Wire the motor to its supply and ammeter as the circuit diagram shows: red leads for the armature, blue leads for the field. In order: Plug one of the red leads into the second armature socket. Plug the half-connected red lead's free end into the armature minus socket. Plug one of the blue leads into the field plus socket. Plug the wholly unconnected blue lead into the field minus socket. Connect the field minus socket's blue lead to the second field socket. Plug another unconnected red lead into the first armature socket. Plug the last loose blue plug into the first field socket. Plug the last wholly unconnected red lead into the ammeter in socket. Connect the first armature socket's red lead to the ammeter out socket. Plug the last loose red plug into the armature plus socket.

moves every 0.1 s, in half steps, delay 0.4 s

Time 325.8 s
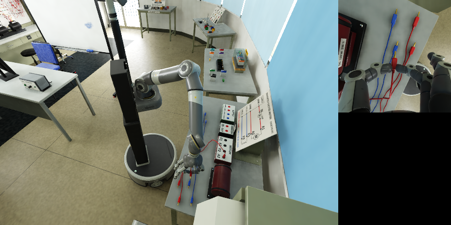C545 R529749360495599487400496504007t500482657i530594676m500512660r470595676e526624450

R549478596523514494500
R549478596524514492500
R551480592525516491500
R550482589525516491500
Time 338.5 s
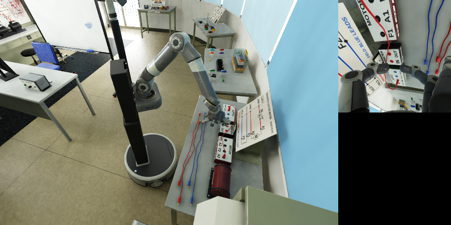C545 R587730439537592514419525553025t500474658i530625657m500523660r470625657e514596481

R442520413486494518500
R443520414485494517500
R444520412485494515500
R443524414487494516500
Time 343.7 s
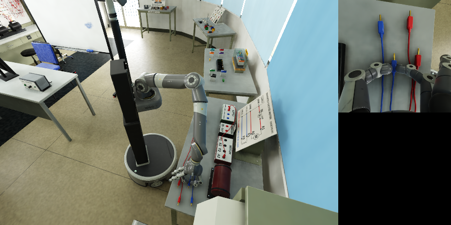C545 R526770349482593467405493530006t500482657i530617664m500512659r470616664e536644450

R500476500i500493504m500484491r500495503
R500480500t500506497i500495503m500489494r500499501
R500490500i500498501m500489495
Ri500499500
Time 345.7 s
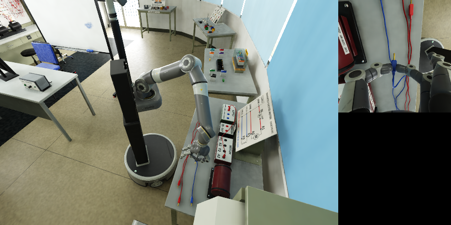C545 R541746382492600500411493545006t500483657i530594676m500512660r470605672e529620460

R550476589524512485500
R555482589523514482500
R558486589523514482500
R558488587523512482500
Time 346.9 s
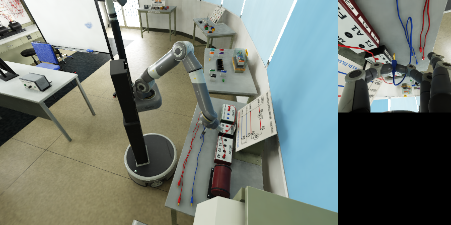C545 R577734441532584544426494567006t500483657i530594677m500512660r470605672e518603468

R569506572517516475500
R568510574518516473500
R567516571518516473500
R564518567517516473500
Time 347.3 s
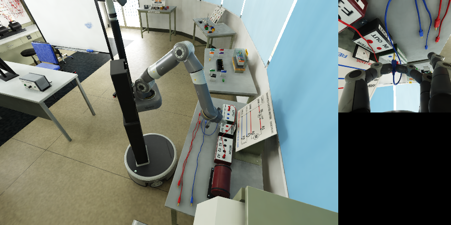C545 R592734460548572550432495573006t500483657i530594677m500512660r470605672e519604468

R561524565516516474500
R558532562514514478500
R551538549508510484500
R537538533
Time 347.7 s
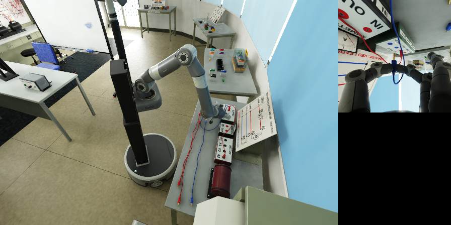C545 R608735476566555552440496580006t500483657i530594677m500512660r470605672e524610467

R522528518
R511514510
Rm500480488
Rt500509496i500498501m500485492r500501499
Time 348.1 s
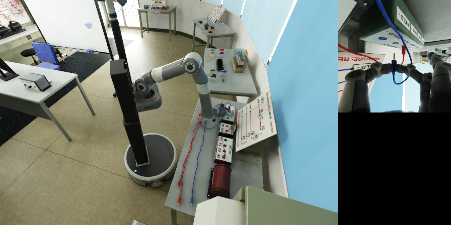C545 R620742489577539550447497585006t500483657i530594677m500512660r470605672e533623466

R500500500t500506497m500489494
Ri500499500r500502499
Rt500507497
Ri500501499r500505497
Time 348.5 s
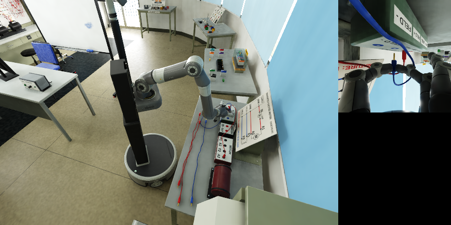C545 R624746492578538549448497585006t500483657i530594677m500512660r470605672e535627467

hold
R498504499
R497508501
R498512499501500498500
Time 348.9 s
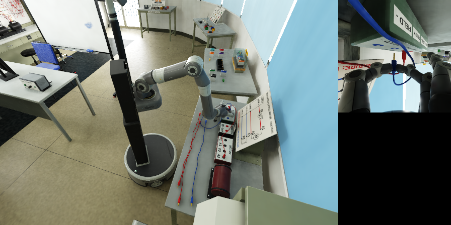C545 R624746492578538549448497585007t500482658i530592677m500512660r470604673e535627467

R498512499
R498512499
R500510500
R500508500
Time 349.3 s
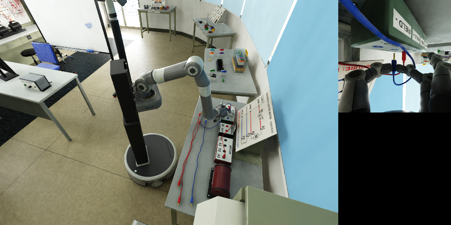C545 R623747492578538549448497585007t500482658i530593676m500512660r470607671e536628467

R500508500
hold
R499504502
Rt500509496i500501500m500486493r500501499
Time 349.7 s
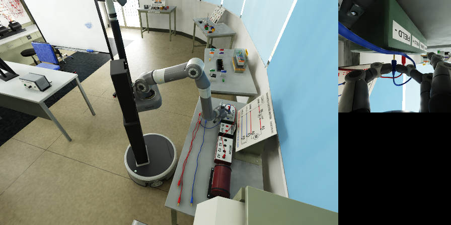C545 R623749492579537549448497585007t500482658i530593676m500512660r470607671e537630466

Rt500510495m500484491
Rt500511494m500482489
R499506502t500513493m500479487
R499512502t500514492m500477486
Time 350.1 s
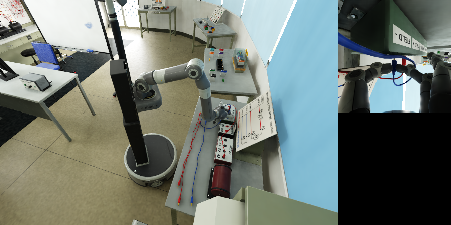C545 R623750492579537549448497585007t500482658i530593676m500512660r470607671e537631465

R499518502
R501520503
R500518500
R500520500
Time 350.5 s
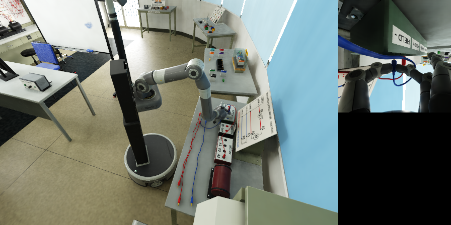C545 R623750492579537549448497585006t500483658i530595676m500512660r470603673e537631466

R500520500
R500518500
hold
hold
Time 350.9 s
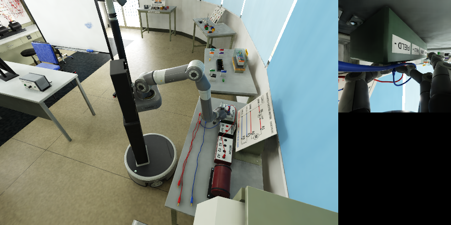C545 R623753492579537549448498585006t500483657i530595676m500512660r470603673e538634465

R498512499
R498506499
R500500500
R500496500
R500496500
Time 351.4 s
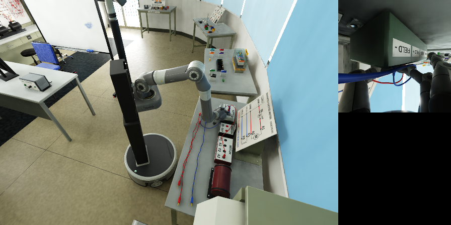C545 R623753492579537549448498585006t500483657i530595676m500512660r470603673e539634465

Rt500511494i500499501m500482489r500504497
Rt500509496i500498501m500485492r500503498
Rt500510494i500499500m500483490r500504497
Rt500511494m500482489r500506497
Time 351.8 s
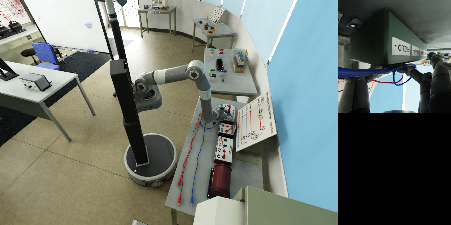C545 R623753492578538549448497585006t500483658i530595676m500512660r470603673e538633465

Rt500507496i500509496m500489493r500510494
Rt500498499i500517491m500501497r500515489
R500498500t500493501i500523487m500510499r500518486
Rt500492501i500516490m500511500
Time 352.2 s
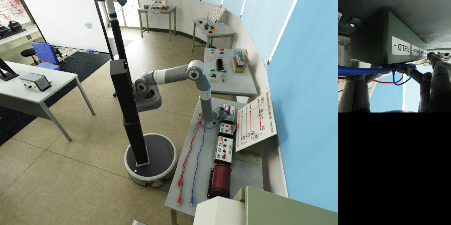C545 R623753492579537549448497585006t500482658i530593677m500512660r470602674e538633465

Rt500493500i500515489m500510501r500508493
Rt500497500i500509492m500504501
Ri500507494
Rm500499500
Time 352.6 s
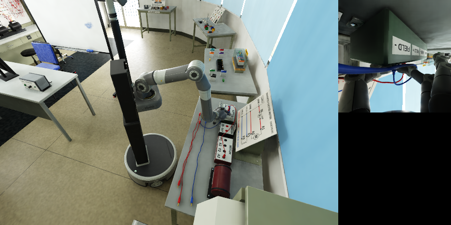C545 R623753492579537549448497585011t500480658i530609669m500515659r470617664e538633465

R491498495
R483496489
R478492482499500502500
R476488481
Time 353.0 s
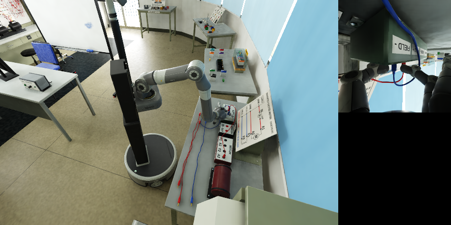C545 R623753492579537549448497585026t500474658i530624658m500524660r470624657e538633465

R484492487
hold
hold
hold
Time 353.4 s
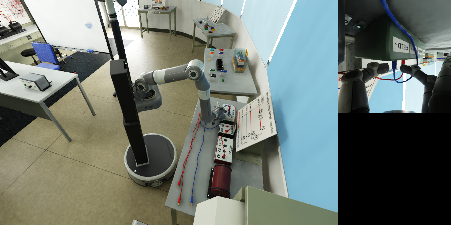C545 R620752490578538549448497585025t500474658i530625657m500523660r470624657e537631464

R490488486489502508500
R482476470478502516500
R479466467470500518500
R483464464467500519500
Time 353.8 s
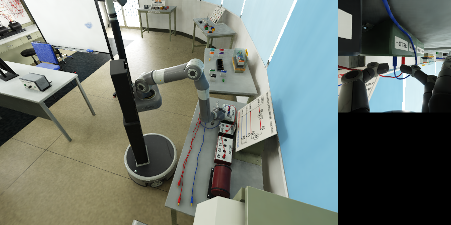C545 R618751488578538549448497585025t500474658i530625657m500523660r470624657e536630463

R486460459467500516500
R482456452466500514500
R477450441465500511500
R473448434466498509500
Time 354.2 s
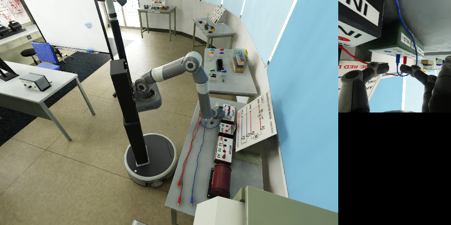C545 R615747483575551542448505585025t500474658i530625657m500523660r470624657e532619470

R469458434475492509500
R467472438485490512500
R464484439487488516500
R459490440488484519500
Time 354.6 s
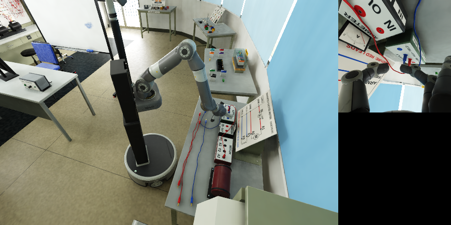C545 R611737472569567527447521582025t500474658i530625657m500523660r470624657e523605480

R449492433487484520500
R441494422486484522500
R436498419486484522500
R436502419487486520500
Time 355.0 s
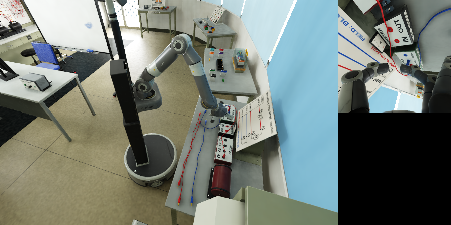C545 R603730458561576522439528574025t500475658i530625657m500523660r470624657e516598480

R436502419488486519500
R437502418489488517500
R435504417489488517500
R438506416487488516500
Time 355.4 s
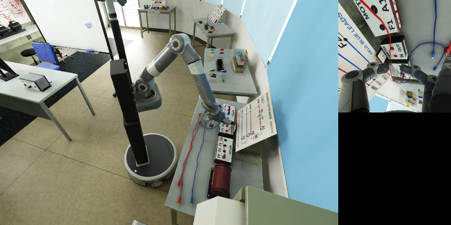C545 R590729441546587520426525563025t500475658i530625657m500523660r470624657e514597478

R441510415487490516500
R445514415488490514500
R445514415488490514500
R443512414485490515500
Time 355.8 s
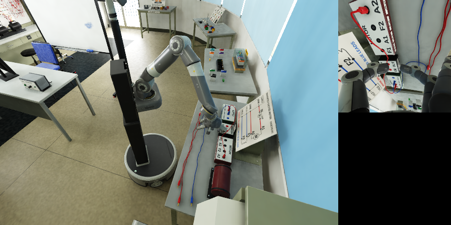C545 R576730423533593516417520553025t500475658i530625657m500523660r470624657e515599474

R446512413485490515500
R449516412486490513500
R451520412486492513500
R454524411485492512500
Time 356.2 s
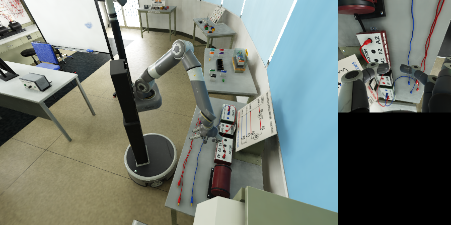C545 R563733404521597510411515544025t500475658i530625657m500523660r470624657e518603468

R459526411484492514500
R461530410485492512500
R464532409485492512500
R462534408483492511500
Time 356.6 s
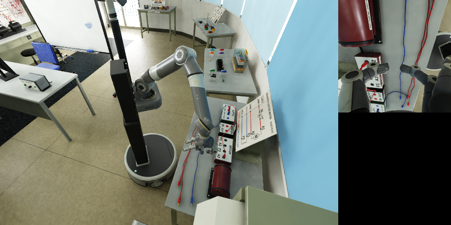C545 R551736384511599501407510535025t500475658i530625657m500523660r470624657e521610461

R466536410483492511500
R468540411480492512500
R468542411477490513500
R466542414477490513500
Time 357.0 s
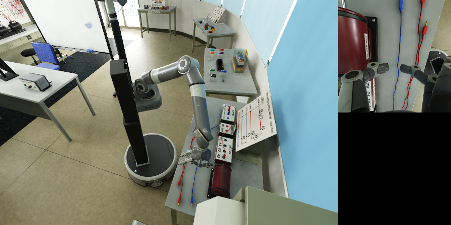C545 R542743364501600491404503528025t500475658i530625657m500523660r470624657e525621452

R469540421478492511500
R473538430482494509500
R481536450487496504500
R489532469492498503500
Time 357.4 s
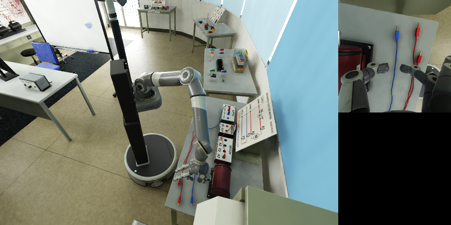C545 R534751343492597478402497521025t500475658i530625657m500523660r470624657e528634443

R497518485
R499506493
hold
hold
